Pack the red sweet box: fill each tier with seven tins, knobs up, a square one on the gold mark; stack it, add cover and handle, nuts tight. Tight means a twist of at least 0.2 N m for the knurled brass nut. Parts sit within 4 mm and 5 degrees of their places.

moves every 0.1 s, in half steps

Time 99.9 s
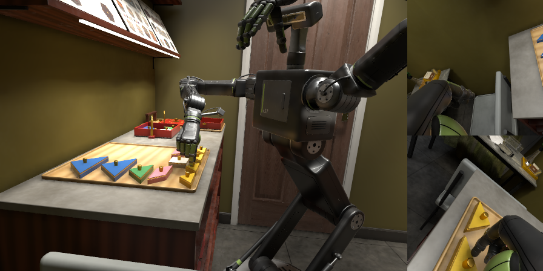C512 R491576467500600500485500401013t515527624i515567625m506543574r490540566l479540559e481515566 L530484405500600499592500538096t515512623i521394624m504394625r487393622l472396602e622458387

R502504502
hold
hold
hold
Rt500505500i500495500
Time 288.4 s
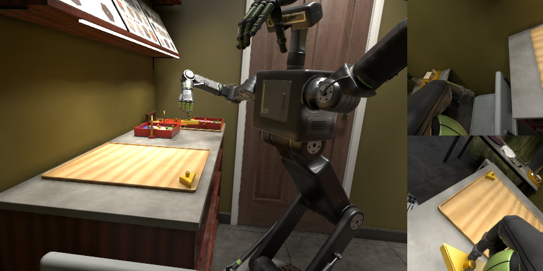C512 R482552573500600499506499400003t516534624i517557626m507545563r490543556l478542551e545525620 L530484405500600499592501538096t515512623i521394624m504394625r487393622l472396602e622459388

R493498542502534500500e526522499
R493498542500534500500
R493498542500534500500
R494498544502534500500
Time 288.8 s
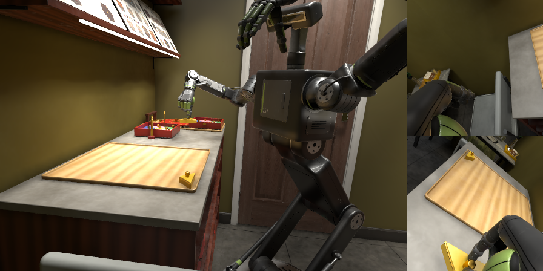C512 R481552584500600499476499403003t517533624i517557626m507545563r490543556l478542551e551529620 L530484405500600499592501538096t515512623i521394624m504394625r487393622l472396602e622458387

R494498544502534502500
R496498543500534502500
R496498543500534500500
R496498545500534500500e520514496
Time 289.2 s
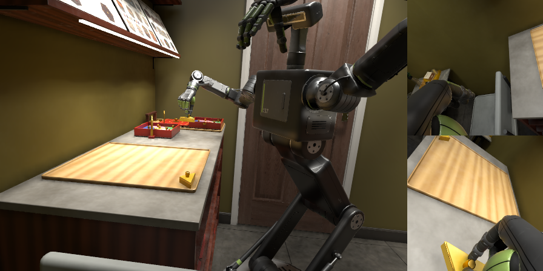C512 R479552594499600499452499412003t517533624i517557626m507545563r490543556l478542551e556531620 L530484405500600499592501538096t515512623i521394624m504394625r487393622l472396602e622458387

R498498543500534500500
R498498543500534500500
R498498543502534500500
R500496543502534500500
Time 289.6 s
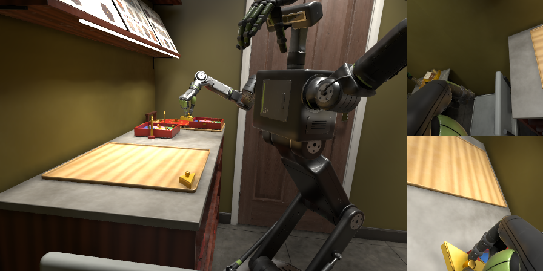C512 R479552604499600499431499427003t517533624i517557626m507545563r490543556l478542551e561533619 L530484406500600499592501538096t515512623i521394624m504394625r487393622l472396602e622458387

R499496541500534500500
R501498540500534500500e518510497
R501500540502536500500t500511496e518510497
R501498538502532500500e516506497
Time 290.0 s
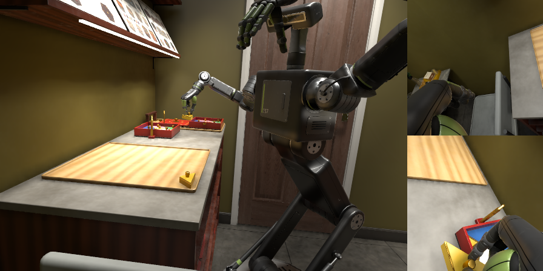C512 R479552613499600500415499447003t517534624i517557626m507545563r490543556l478542551e565535619 L530484406500600499592501538096t515512623i521394624m504394625r487393622l472396602e622459388

R502498524500520500500
hold
hold
R497496496
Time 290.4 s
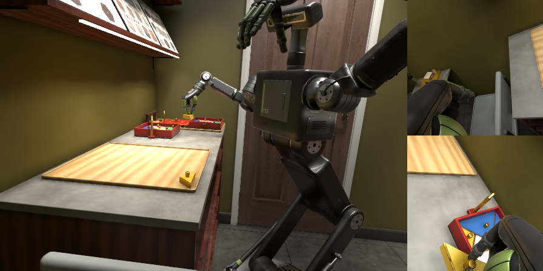C512 R479552617499600499411499455002t516534624i517557626m507545563r490543556l478542551e566535618 L530484406500600499592501538096t515512623i521394624m504394625r487393622l472396602e622459388

R498496500502502500500
R501498516502514500500
R502498532500528500500
R503498540500534500500
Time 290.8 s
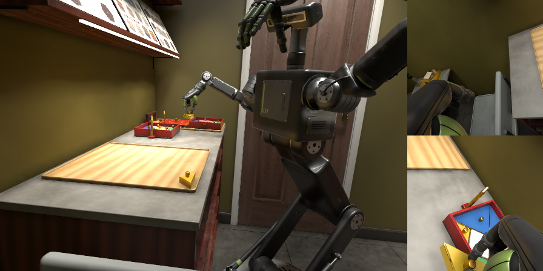C512 R479552621499600500406499465002t516534624i517557626m507545563r490543556l478542551e567535618 L530484405500600499592501538096t515512623i521394624m504394625r487393622l472396602e622459388

R506498542500534500500
R506498544500534502500
R506498544500534502500e511504496
R506498542502534500500e508504497
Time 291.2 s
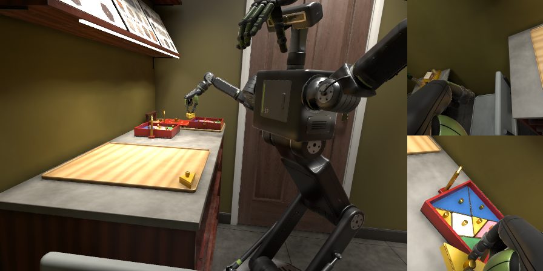C512 R481552631498600500401498490002t516534624i517557626m507545563r490543556l478542551e570535618 L530484406500600499592501538096t515512623i521394624m504394625r487393622l472396602e622458387

R507498539502534500500
R508496541500536500500
R508496543500536500500
R510498543502534500500
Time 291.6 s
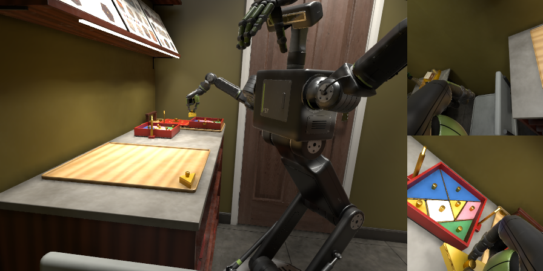C512 R482552640499600500401499516002t516534624i517557626m507545563r490543556l478542551e572534617 L530484406500600499592501538096t515512623i521394624m504394625r487393622l472396602e622458387

R510498541502534500500
R510496541500534500500t502510497
R510496541500534500500e498500500
R512498541500534500500
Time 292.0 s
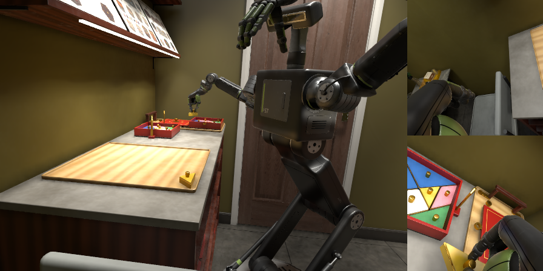C512 R485552650499600500409499541003t516534624i517557626m507545563r490543556l478542551e573533617 L530484406500600499592501538096t515512623i521394624m504394625r487393622l472396602e622458387

R512498541502534500500
R512498541502534500500
R512496541500534500500
R514496542500536500500
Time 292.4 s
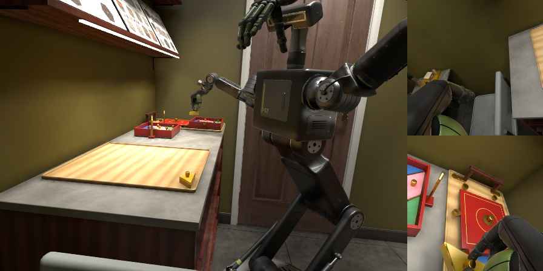C512 R488552660499600500422499563003t517534624i517557626m507545563r490543556l478542551e573532618 L530484406500600499592501538096t515512623i521394624m504394625r487393622l472396602e622458387

R514498540502534500500
R515498540502534498500
R515498540500534498500e489496504
R518496541500534500500e487498505
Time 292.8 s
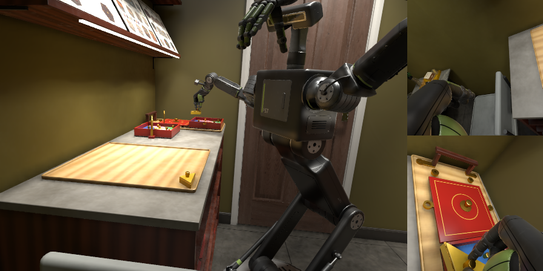C512 R491552669499600500441499581003t517534624i517557626m507545563r490543556l478542551e571530619 L530484405500600499592501538096t515512623i521394624m504394625r487393622l472396602e622459387

R518496541502534500500
R517496539502534500500
R517496539500536500500
R517496539500536500500
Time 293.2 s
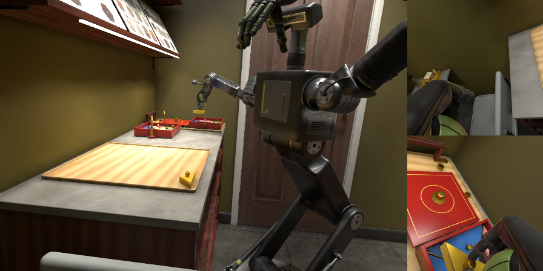C512 R495552678499600500460499592003t517534624i517557626m507545563r490543556l478542551e568528620 L530484406500600499592501538096t515512623i521394624m504394625r487393622l472396602e622459388

R518496541502534500500
R520498541502534500500
R522498541500534500500
R524498542500534500500
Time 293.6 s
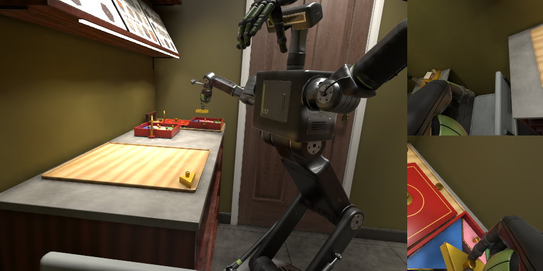C512 R500552689499600500489500599003t517534624i517557626m507545563r490543556l478542551e564526621 L530484406500600499592501538096t515512623i521394624m504394625r487393622l472396602e622459388

R522502541502534498500
R522510541502534498500
R522518541502534500500
R523528534500532500500
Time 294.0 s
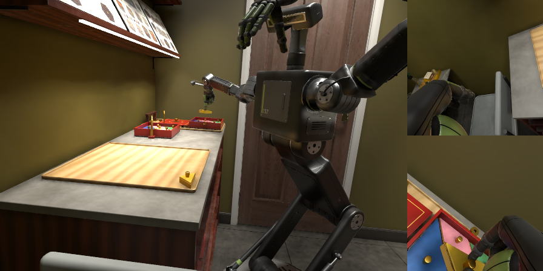C512 R505554698500600500514500599003t517534624i517557626m507545563r490543556l478542551e557523621 L530484406500600499592501538096t515512623i521394624m504394625r487393622l472396602e622459388

R520536529500526500500
R514538522502520500500
R509534517502514500500
R506522509502508500500
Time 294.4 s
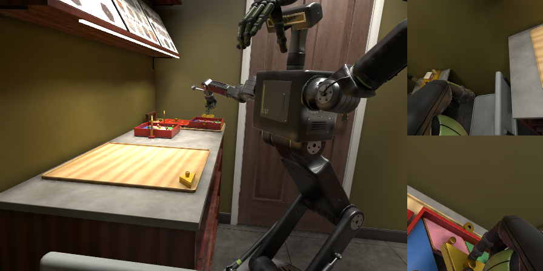C512 R509563704500600500530500595003t517534624i517557626m507545563r490543556l478542551e552523621 L530484406500600499592501538096t515512623i521394624m504394625r487393622l472396602e622459388

R502512502500504500500
R500504498500502500500t500510497i501489496
hold
hold
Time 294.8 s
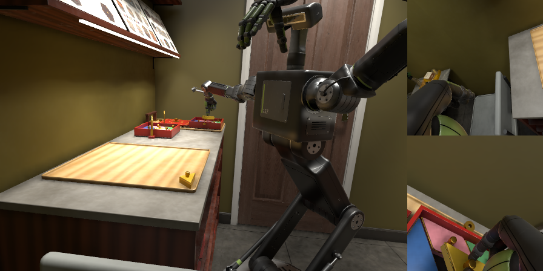C512 R509565705500600500532500595002t516534624i516557625m507545563r490543556l478542551e551523621 L530484406500600499592501538096t515512623i521394624m504394625r487393622l472396602e622459388

hold
hold
hold
R499496494
hold
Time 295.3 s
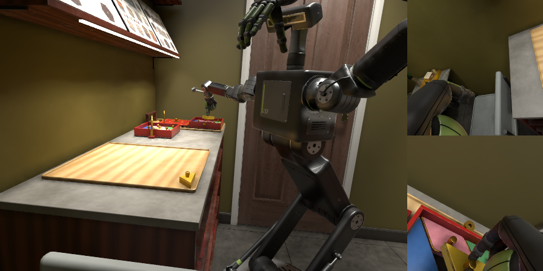C512 R509565705500600500532500595003t516534624i516557625m507545563r490543556l478542551e552523621 L530484406500600499592501538096t515512623i521394624m504394625r487393622l472396602e622459388

hold
hold
R497498496
R497500496502498500500
R499500496504494499500
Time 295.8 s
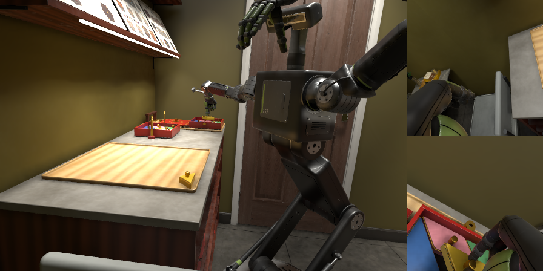C512 R509565704500600501531499595003t516534624i516557625m507545563r490543556l478542551e552523621 L530484406500600499592501538096t515512623i521394624m504394625r487393622l472396602e622459388

R501502496506492499500
R499504496504494497500
R499506496502496498500
R497508496502496500500
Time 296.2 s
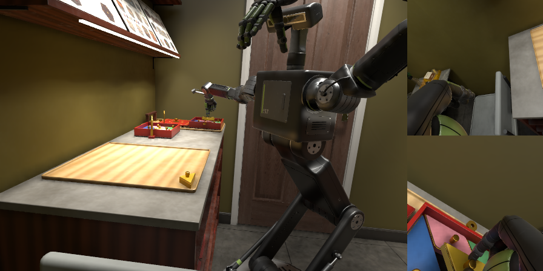C512 R509567704501600504527496596003t516534624i516557625m507545563r490543556l478542551e555525621 L530484406500600499592501538096t515512623i521394624m504394625r487393622l472396602e622459388

R500508498
R502508498
R502506498
R500504498
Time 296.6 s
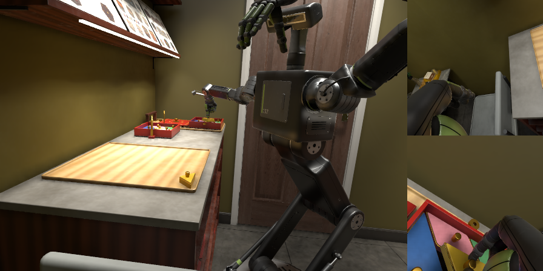C512 R509569704501600504526496596003t516534624i516557625m507545563r490543556l478542551e555526621 L530484406500600499592501538096t515512623i521394624m504394625r487393622l472396602e622459388

hold
hold
hold
R499498496502500500500
R497500496504498499500
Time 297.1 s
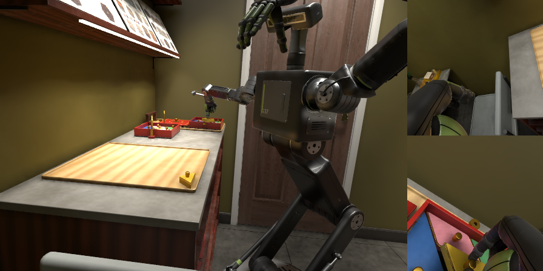C512 R509570704501600505526495596003t516534624i516557625m507545563r490543556l478542551e556526621 L530484406500600499592501538096t515512623i521394624m504394625r487393622l472396602e622459388

R497504496
R499506496502500498500
R499506496
R499508496
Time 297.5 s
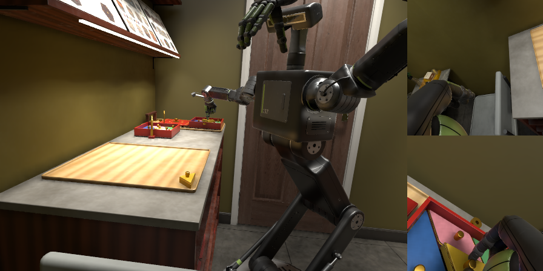C512 R509571704502600506525494597003t516534624i516557625m507545563r490543556l478542551e556526621 L530484406500600499592501538096t515512623i521394624m504394625r487393622l472396602e622459388

R500508498
R500508498
R498506498
R497504496
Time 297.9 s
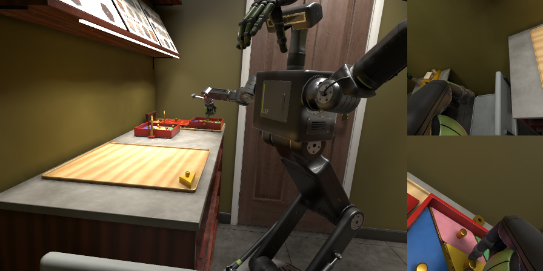C512 R509574704502600506525494597003t516534624i516557625m507545563r490543556l478542551e556527621 L530484406500600499592501538096t515512623i521394624m504394625r487393622l472396602e622459388

R497502496
R499502496
hold
R500500498
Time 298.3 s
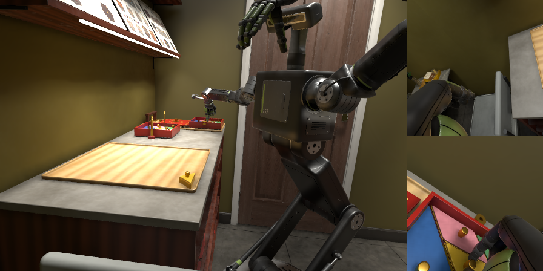C512 R509575704502600506525494597003t516534624i516557625m507545563r490543556l478542551e556528621 L530484406500600499592501538096t515512623i521394624m504394625r487393622l472396602e622459388

R500500498
R498502498
hold
R497500496
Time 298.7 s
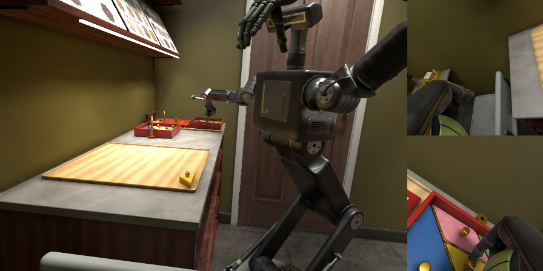C512 R509576704502600506525494597003t516534624i516557625m507545563r490543556l478542551e556528621 L530484406500600499592501538096t515512623i521394624m504394625r487393622l472396602e622459388

R499500496
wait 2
R500500498t500508498i501490497
Rt500503499i501496499
Rt500499500i500501500
Rt500497500i500503500
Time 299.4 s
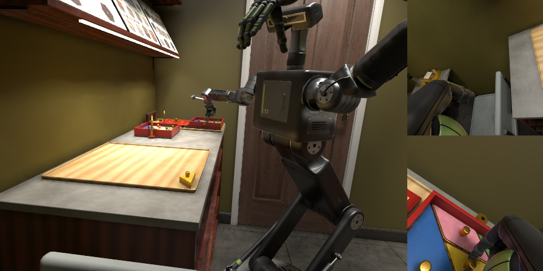C512 R509576704502600506525494597004t516533624i516558626m507545563r490543556l478542551e555528621 L530484405500600499592501538096t515512623i521394624m504394625r487393622l472396602e622459388

hold
hold
hold
hold
R500486498
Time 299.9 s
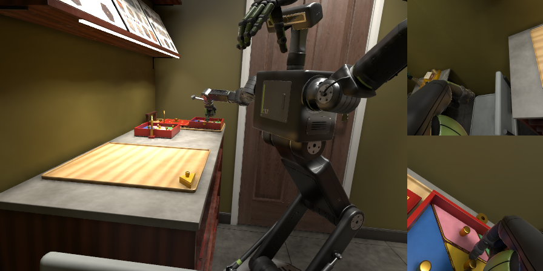C512 R509576704502600506525494597006t516531624i516560626m507545563r490543556l478542551e556528621 L530484406500600499592501538096t515512623i521394624m504394625r487393622l472396602e622459388

R501474496t500498501
R503458495500494500500t500500501i499502500m500500502r500499502l500499501e510498500
R505450495500490500500t500501500m500501504r501497503l500500503
R509456494500482500500m500499506r500498506l500499504
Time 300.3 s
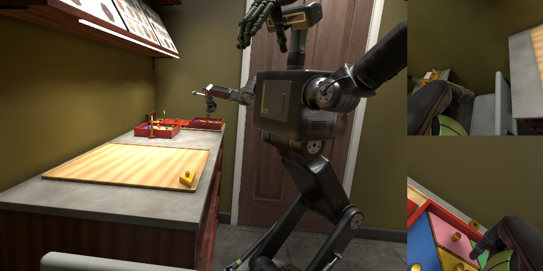C512 R510567704501600506520494598008t516531624i515562626m507545566r490540558l478541553e558527621 L530484406500600499592501538096t515512623i521394624m504394625r487393622l472396602e622459387

R515466493500474500500i500501500m500497506r500499504l501497504
R517472493498468500500t499500500m499498505r500500503l501498505
R519476492498466500500m499500505r500501504l500500503
R519478490498466500500m500500502l500500503
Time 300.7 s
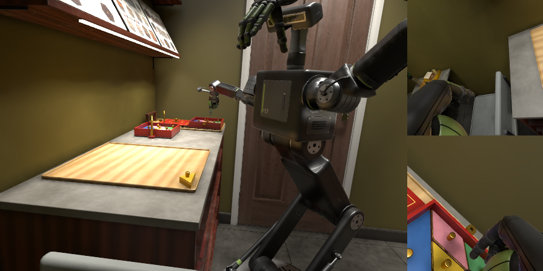C512 R514562702500600505497495600007t515531624i515563626m506543572r490540563l478540558e566527620 L530484406500600499592501538096t515512623i521394624m504394625r487393622l472396602e622459387

R519480490498468500500m500500502
R519480490500468500500m500500501r500500502
R519482492500468500500l501500501
R519480492498466500500
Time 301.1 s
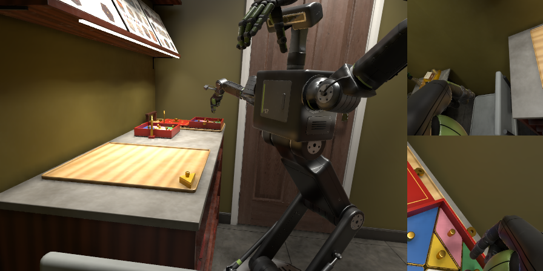C512 R517559701499600504475496597007t515531624i515563626m506543573r490541566l478539559e574528619 L530484406500600499592501538096t515512623i521394624m504394625r487393622l472396602e622459387

R519482492498466500500m500500501
R519482490498466498500
R519482490498468498500
R519482490498468498500
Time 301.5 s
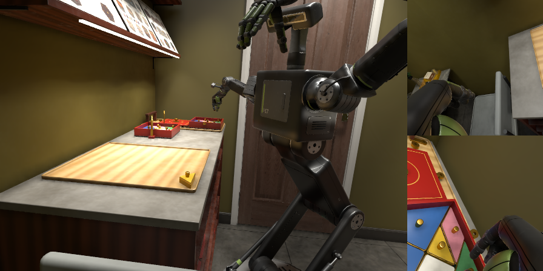C512 R522555699499600502450498586007t515531624i515563626m506543574r490541566l479539560e577527618 L530484406500600499592501538096t515512623i521394624m504394625r487393622l472396602e622459387

R519484490498468500500
R517486493500470500500
R513488494500474498500
R509490494500480498500
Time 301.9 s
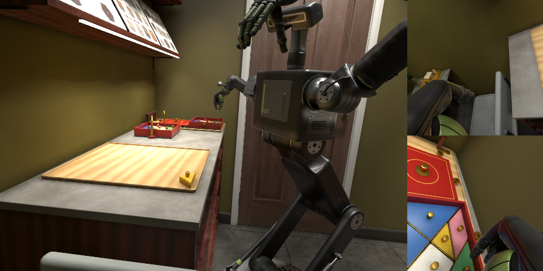C512 R526553698499600501433499574007t515531624i515563626m506543574r490541566l479539560e578526618 L530484406500600499592501538096t515512623i521394624m504394625r487393622l472396602e622459388

R507492495500484500500
R505494495498490500500
hold
R499496496500498498500
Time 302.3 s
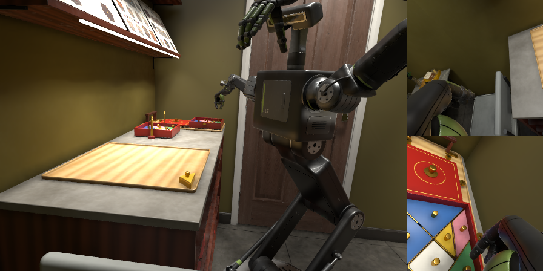C512 R527552698499600500428500570007t515531624i515563626m506543574r490541566l479539560e578525618 L530484406500600499592501538096t515512623i521394624m504394625r487393622l472396602e622459388

hold
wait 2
L499500494
R500498498 L500502490502500500500
L503506483504500499500
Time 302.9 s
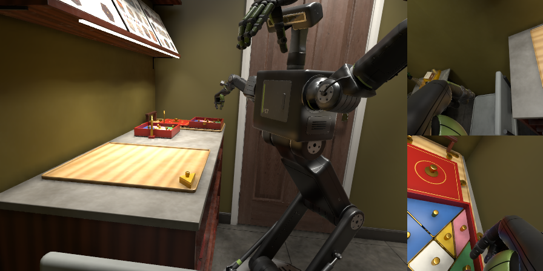C512 R527552698500600500428500569007t515531624i515563626m506543574r490541566l479539560e578525618 L530484405500600499592500538096t515512623i521394624m504394625r487393622l472396602e622459387

L508510476506500499500e513514492
L509514470508502499500e519516492
L510518466512502500500e520522488
L513522461514502499500e519530484
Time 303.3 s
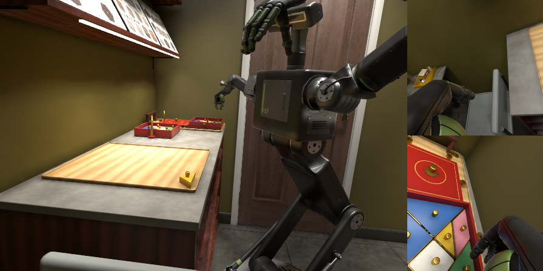C512 R527552698500600500428500569007t515531624i515563626m506543574r490541566l479539560e578525618 L533487400500600506593498537096t515512623i521394624m504394625r487393622l472396602e625463385

L515526459514504499500e521536480
L514534457516506499500e520542478
L512542457520506498500e518546478
L513548459522508500500e518552476
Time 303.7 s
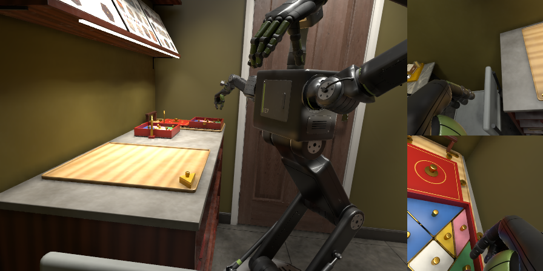C512 R527552698500600500428500569007t515531624i515563626m506543574r490541566l479539560e578525618 L536494392501598519594492533096t515512623i521394624m504394625r487393622l472396602e630472380

L511554461522512500500e516558475
L506560466523516502500e511562473
L501568473525518504500e505568473
L497572484527520503500e499570474
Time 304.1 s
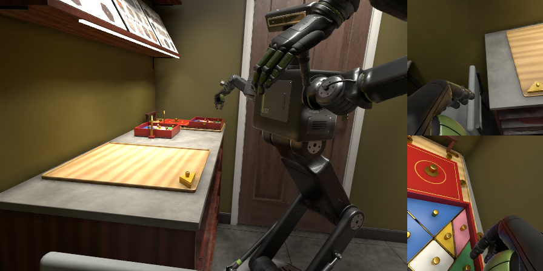C512 R527552698500600500428500569007t515531624i515563626m506543574r490541566l479539560e578525618 L538507386503593536597489521096t515512623i521394624m504394625r487393622l472396602e632486374

L493578495527522503500e493572473
L487582505525526505500e485574474
L479582516526528507500e477572476
L474582527526530507500e467572478
